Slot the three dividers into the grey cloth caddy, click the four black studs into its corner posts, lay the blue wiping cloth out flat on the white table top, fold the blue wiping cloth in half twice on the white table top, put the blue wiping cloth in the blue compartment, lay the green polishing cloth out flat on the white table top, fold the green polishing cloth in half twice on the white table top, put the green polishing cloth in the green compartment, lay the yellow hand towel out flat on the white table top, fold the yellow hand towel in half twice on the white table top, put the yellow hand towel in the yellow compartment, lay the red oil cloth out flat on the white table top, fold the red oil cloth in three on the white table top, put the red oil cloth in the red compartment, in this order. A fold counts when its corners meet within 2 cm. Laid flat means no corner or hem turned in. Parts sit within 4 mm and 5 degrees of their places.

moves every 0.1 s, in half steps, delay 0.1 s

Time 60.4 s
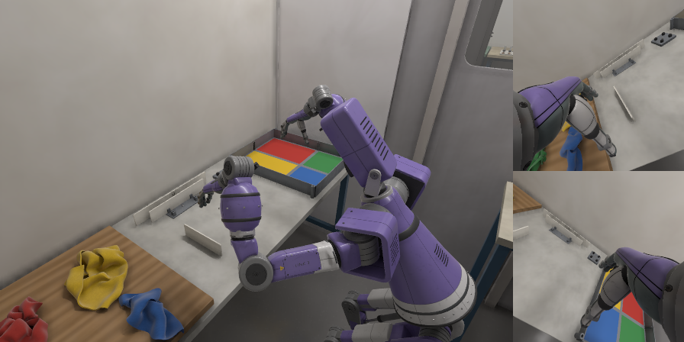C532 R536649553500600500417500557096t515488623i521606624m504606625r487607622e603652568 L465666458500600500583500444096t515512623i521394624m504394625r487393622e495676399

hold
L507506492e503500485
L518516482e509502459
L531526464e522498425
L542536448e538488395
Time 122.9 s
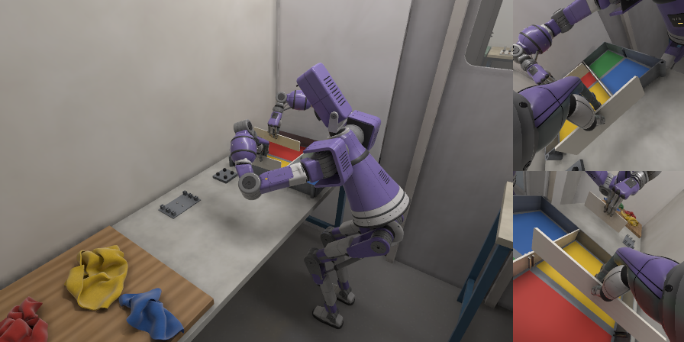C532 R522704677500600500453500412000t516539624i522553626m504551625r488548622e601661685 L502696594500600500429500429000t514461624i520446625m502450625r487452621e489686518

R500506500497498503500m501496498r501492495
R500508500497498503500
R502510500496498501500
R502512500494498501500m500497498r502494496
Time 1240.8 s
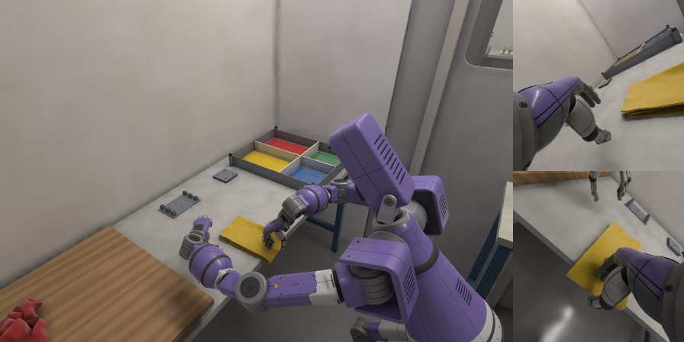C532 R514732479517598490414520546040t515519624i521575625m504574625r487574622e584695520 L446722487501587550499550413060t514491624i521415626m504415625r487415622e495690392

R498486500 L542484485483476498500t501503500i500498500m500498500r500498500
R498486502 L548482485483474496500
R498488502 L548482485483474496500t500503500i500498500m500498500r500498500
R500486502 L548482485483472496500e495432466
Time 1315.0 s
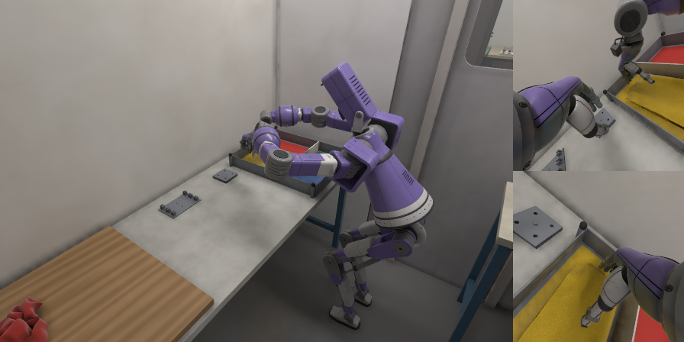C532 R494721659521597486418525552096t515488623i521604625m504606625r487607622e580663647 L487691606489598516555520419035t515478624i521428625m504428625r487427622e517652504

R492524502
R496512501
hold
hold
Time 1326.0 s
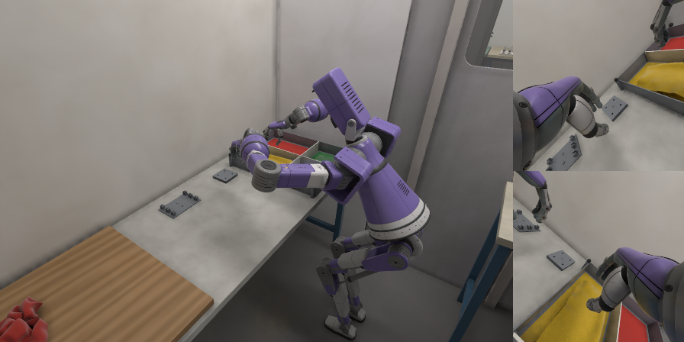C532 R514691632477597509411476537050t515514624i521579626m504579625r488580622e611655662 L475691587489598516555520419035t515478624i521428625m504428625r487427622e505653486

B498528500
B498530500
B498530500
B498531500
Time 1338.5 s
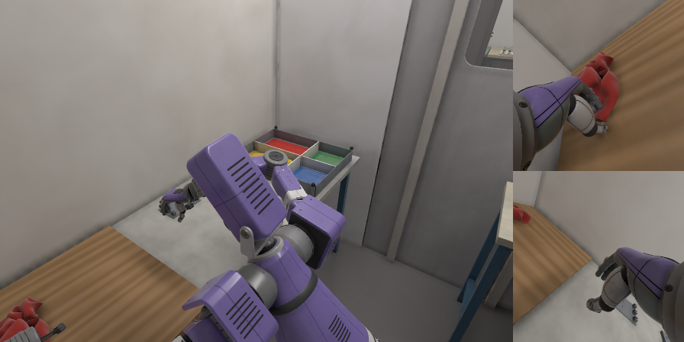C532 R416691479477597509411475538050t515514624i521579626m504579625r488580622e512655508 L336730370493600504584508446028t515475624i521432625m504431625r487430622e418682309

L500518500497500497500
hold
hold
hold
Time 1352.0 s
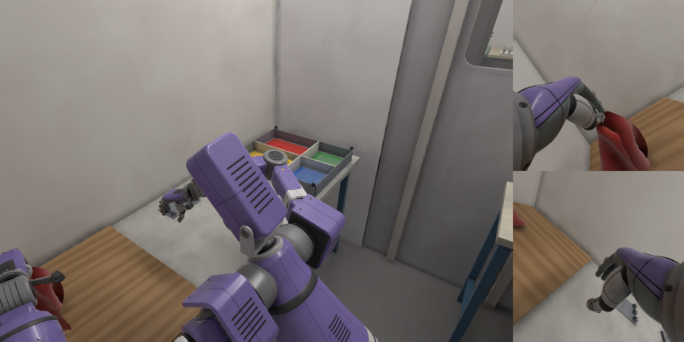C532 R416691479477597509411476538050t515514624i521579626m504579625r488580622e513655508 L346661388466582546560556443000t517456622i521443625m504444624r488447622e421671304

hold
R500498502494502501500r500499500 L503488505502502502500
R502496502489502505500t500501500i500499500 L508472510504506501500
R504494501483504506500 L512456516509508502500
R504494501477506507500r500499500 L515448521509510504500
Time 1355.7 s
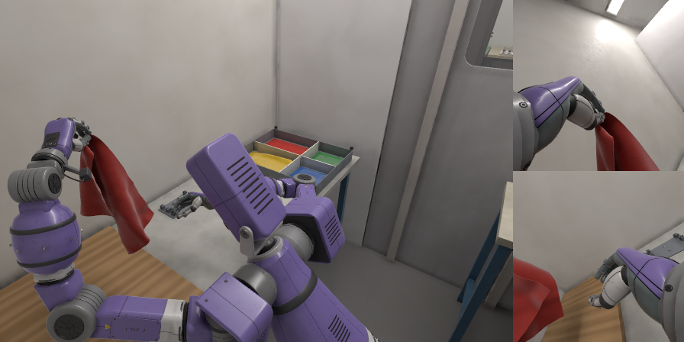C532 R424681472424526441439500579035t515522624i521572626m504572625r488573622e542683511 L389586431499548588517587453000t517456622i521444625m504445624r488447622e401654352

hold
hold
hold
hold
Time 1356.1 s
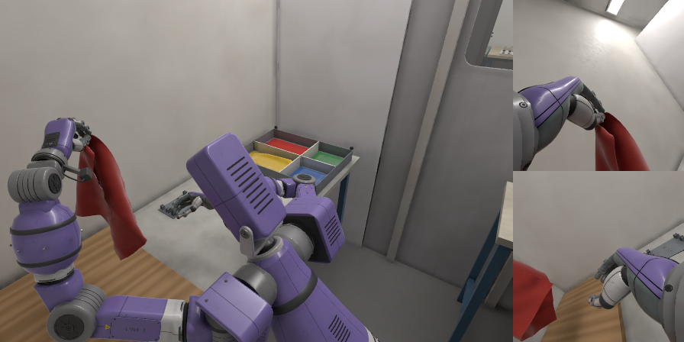C532 R424681472424527441439500579035t515522624i521572626m504572625r488573622e542683511 L389586431499548588517587453000t517456622i521444625m504445624r488447622e401654352

hold
hold
hold
hold
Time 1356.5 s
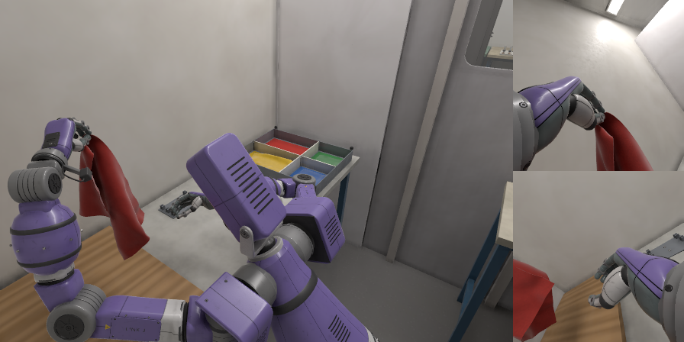C532 R424681472424527441439500579035t515522624i521572626m504572625r488573622e542683511 L389586431499548588517587453000t517456622i521444625m504445624r488447622e401654352

hold
hold
B500498500
B499496500
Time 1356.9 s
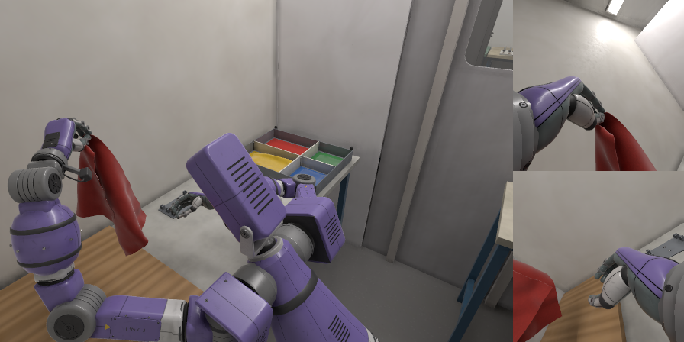C532 R424681472424527441439500579035t515522624i521572626m504572625r488573622e542683511 L389586431499548588517587453000t517456622i521444625m504445624r488447622e401654352

L502500502 B498492500
B497488500
B496485500
B495481500
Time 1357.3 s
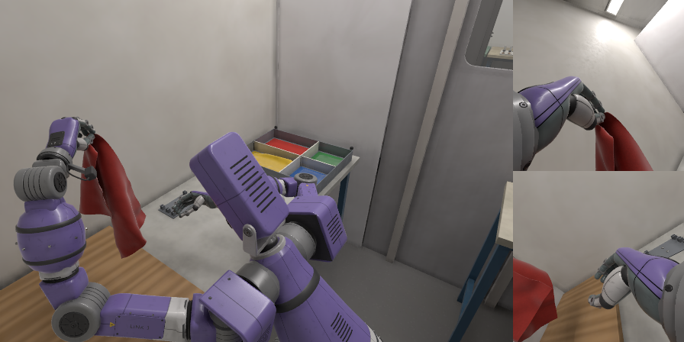C532 R426681474424527441439500579035t515522624i521572626m504572625r488573622e545683513 L391586433499548588517587453000t517456622i521444625m504445624r488447622e404654354

B494478501
B493475501
B492473500
B492470500
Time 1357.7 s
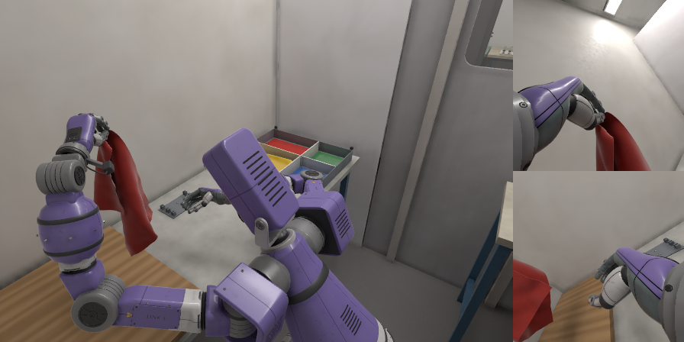C532 R434681480424527441439500579035t515522624i521572626m504572625r488573622e552683519 L399586439498548588517587453000t517456622i521444625m504445624r488447622e412654360

B492468501
B491466501
B490465500
B490463500
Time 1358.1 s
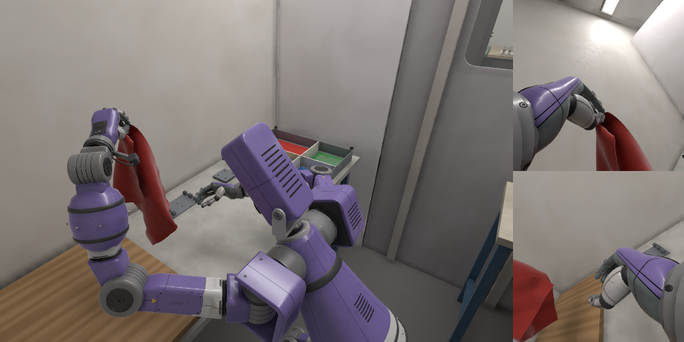C532 R445681489424527441439500579035t515522624i521572626m504572625r488573622e563683528 L410586448498548588518587453000t517456622i521444625m504445624r488447622e423654369

B490463501
B490462501
B490461501
B490461500
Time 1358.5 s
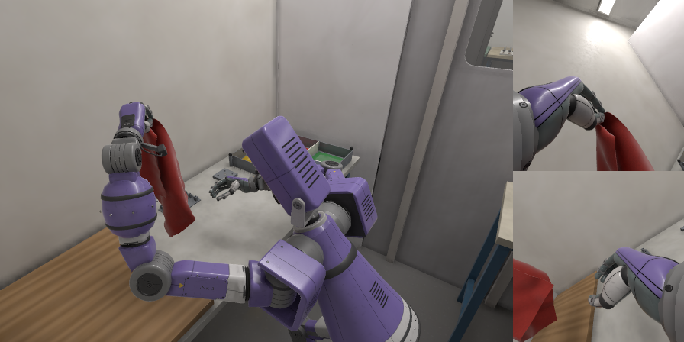C532 R458681499424527441439500579035t515522624i521572626m504572625r488573622e576683538 L423586458498548588518587453000t517456622i521444625m504445624r488447622e436654379

B489462500
B490462501
B491464501
B491465501
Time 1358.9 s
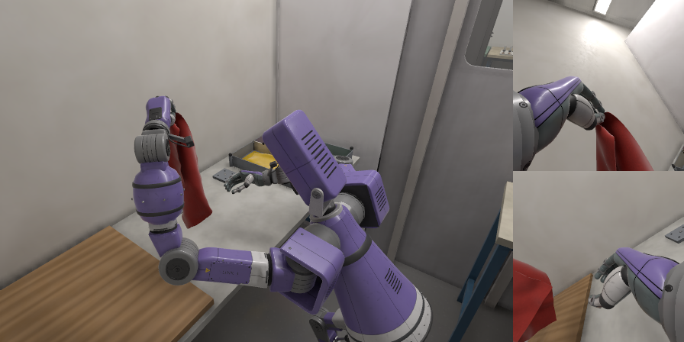C532 R472681510424526441439500579035t515522624i521572626m504572625r488573622e590683549 L437586469498548588518587453000t517456622i521444625m504445624r488447622e450654390

B491468500
B491470500
B492472500
B493475501
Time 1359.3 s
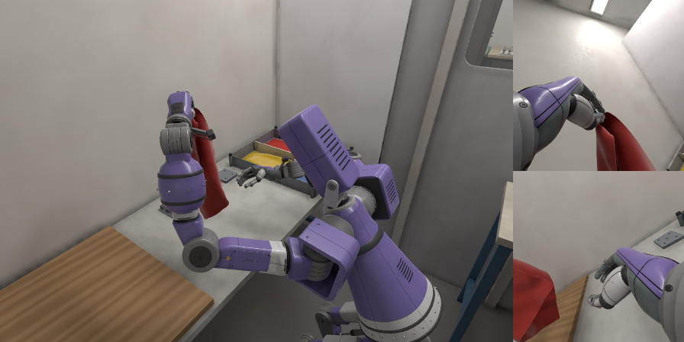C532 R483681519424526441438500579035t515522624i521572626m504572625r488573622e601683559 L449586478498548588518587453000t517456622i521444625m504445624r488447622e462654399

B494477501
B495480500
B496483500
B497487500
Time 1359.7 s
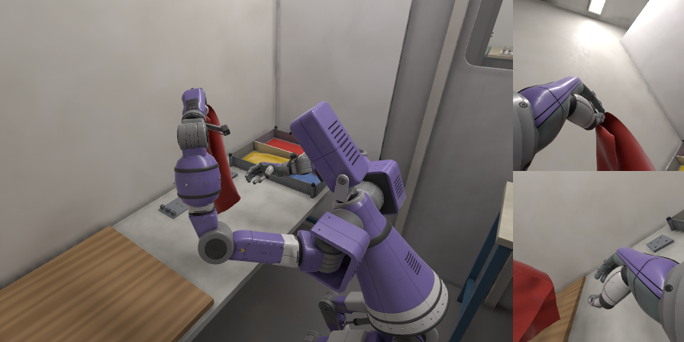C532 R491681525424526441438500579035t515522624i521572626m504572625r488573622e609683565 L457586484498548588518587454000t517456622i521444625m504445624r488447622e470654406

B497491500
B498495500
hold
hold
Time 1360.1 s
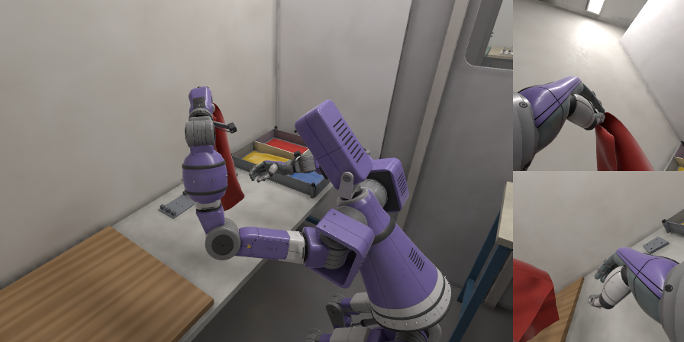C532 R495681528424526440438500579035t515522624i521572626m504572625r488573622e613683568 L461586487498548588518587453000t517456622i521444625m504445624r488447622e474654408

hold
hold
hold
hold
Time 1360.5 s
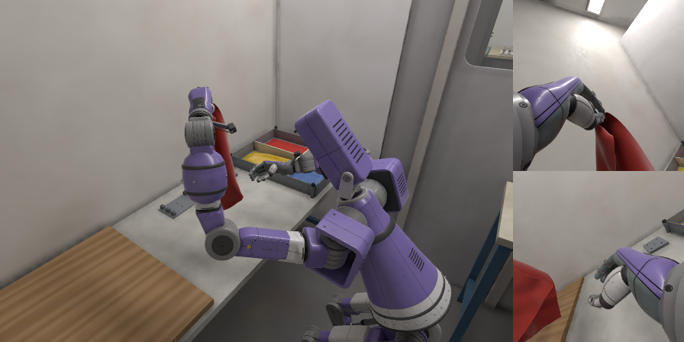C532 R495681528424527441438500579035t515522624i521572626m504572625r488573622e613683568 L460586487498548588518587454000t517456622i521444625m504445624r488447622e473654408

hold
hold
hold
hold
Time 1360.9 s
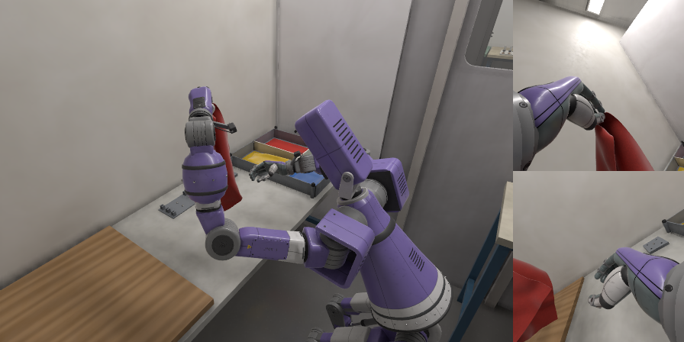C532 R495681528424527440438500579035t515522624i521572626m504572625r488573622e613683568 L460586487498548588518587454000t517456622i521444625m504445624r488447622e474654408

hold
hold
hold
hold
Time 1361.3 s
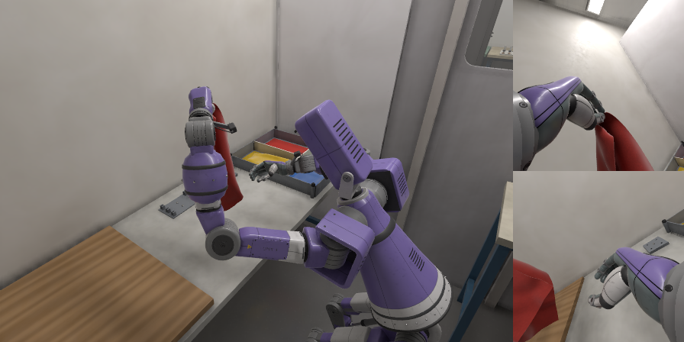C532 R495681528424527440438500579035t515522624i521572626m504572625r488573622e613683568 L460586487498548588518587454000t517456622i521444625m504445624r488447622e474654408

hold
hold
hold
hold
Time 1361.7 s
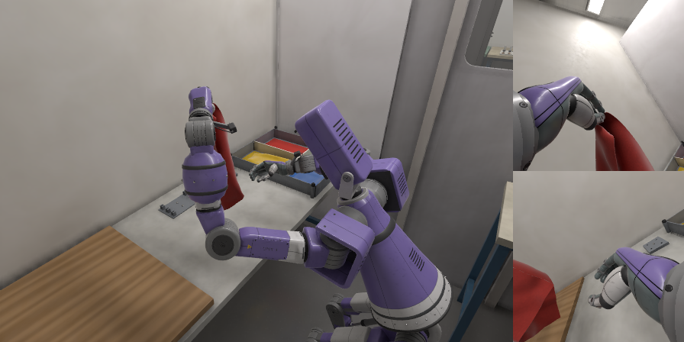C532 R495681528424527440438500579035t515522624i521572626m504572625r488573622e613683568 L461586487498548588518587454000t517456622i521444625m504445624r488447622e474654408

hold
hold
hold
hold
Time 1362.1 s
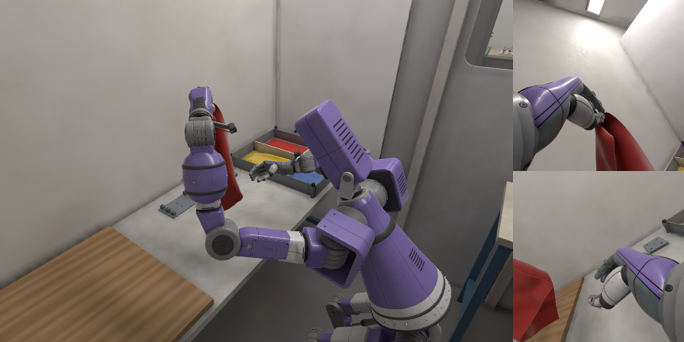C532 R495681528424527440438500579035t515522624i521572626m504572625r488573622e613683568 L461586487498548588518587454000t517456622i521444625m504445624r488447622e474654408

hold
hold
hold
hold
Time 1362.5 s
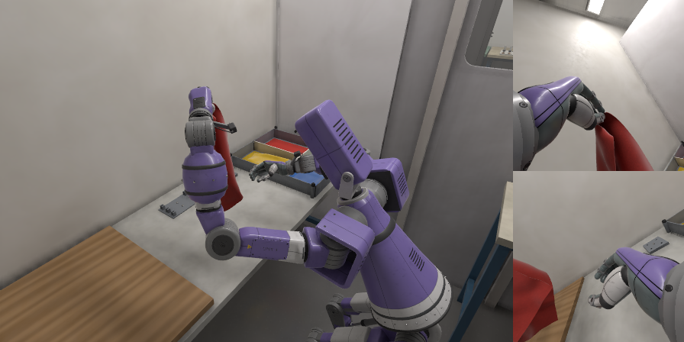C532 R495681528424527440438500579035t515522624i521572626m504572625r488573622e613683568 L461586487498548588518587454000t517456622i521444625m504445624r488447622e474654408

hold
hold
hold
hold
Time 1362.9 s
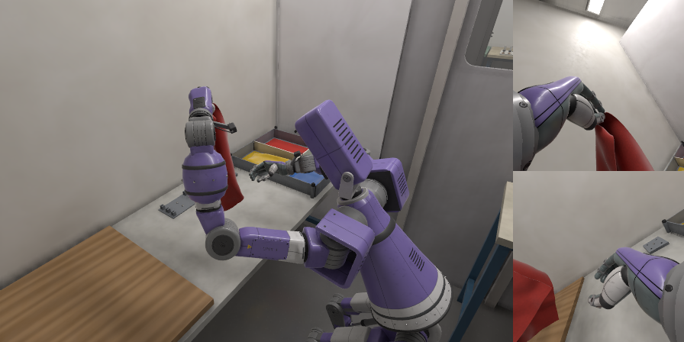C532 R495681528424527440438500579035t515522624i521572626m504572625r488573622e613683568 L461586487498548588518587454000t517456622i521444625m504445624r488447622e474654408

hold
hold
hold
hold
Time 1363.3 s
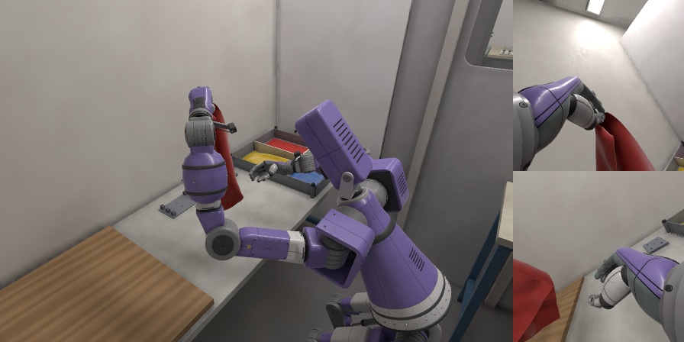C532 R495681528424527440438500579035t515522624i521572626m504572625r488573622e613683568 L461586487498548588518587454000t517456622i521444625m504445624r488447622e474654408

hold
hold
hold
hold
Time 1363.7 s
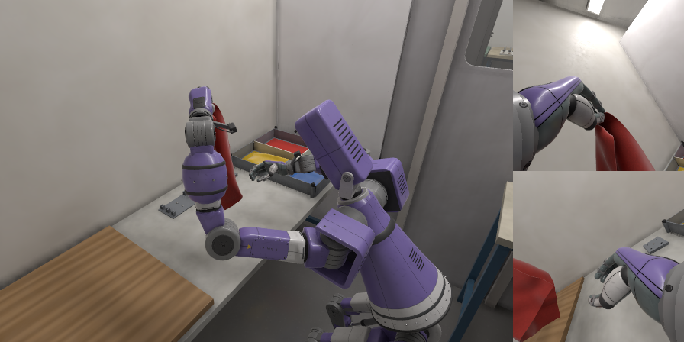C532 R495681528424527440438500579035t515522624i521572626m504572625r488573622e613683568 L461586487498548588518587454000t517456622i521444625m504445624r488447622e474654408

hold
hold
hold
hold
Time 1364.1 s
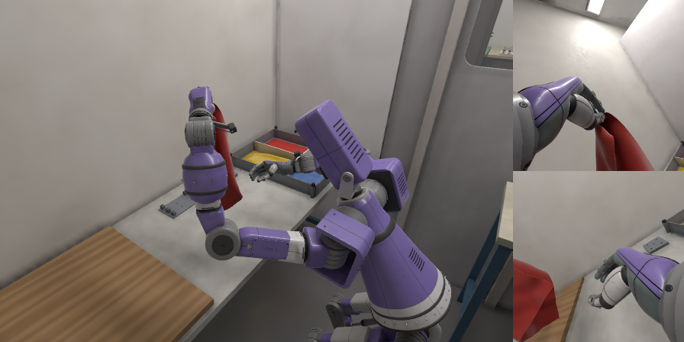C532 R495681528424527440438500579035t515522624i521572626m504572625r488573622e613683568 L461586487498548588518587454000t517456622i521444625m504445624r488447622e474654408

hold
hold
hold
hold
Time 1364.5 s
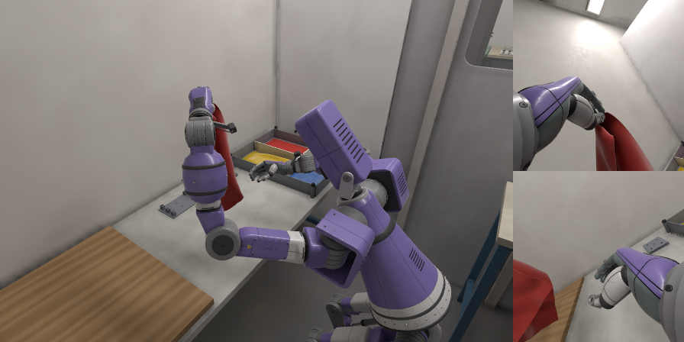C532 R495681528424527440438500579035t515522624i521572626m504572625r488573622e613683568 L461586487498548588518587454000t517456622i521444625m504445624r488447622e474654408

hold
hold
hold
hold
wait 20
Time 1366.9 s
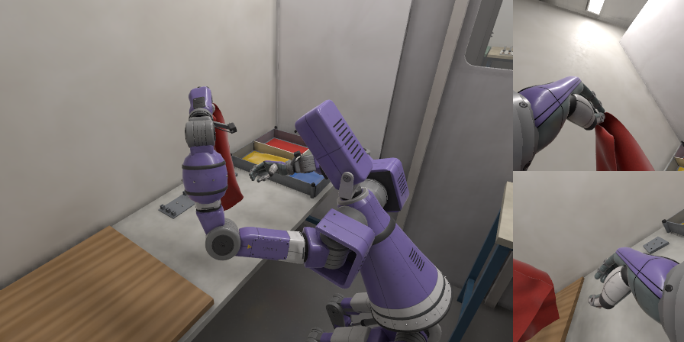C532 R495681528424527440438500579035t515522624i521572626m504572625r488573622e613683568 L461586487498548588518587454000t517456622i521444625m504445624r488447622e474654408

hold
hold
hold
hold
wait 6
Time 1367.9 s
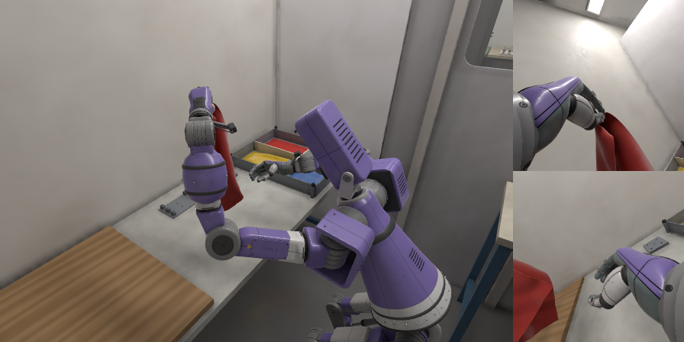C532 R495681528424527440438500579035t515522624i521572626m504572625r488573622e613683568 L461586487498548588518587454000t517456622i521444625m504445624r488447622e474654408

hold
hold
hold
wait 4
R500502500500502502500 L501498506500498500500
